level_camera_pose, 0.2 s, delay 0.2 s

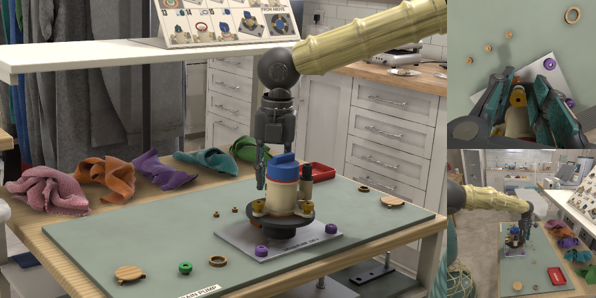R 116 426 1169, 0 100 0, 98 0 -18, 32. Camera 533, 1 30 95, 100 -3 0
R529607542500600500598500482032

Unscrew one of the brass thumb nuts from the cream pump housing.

R531606542500600500583500445032
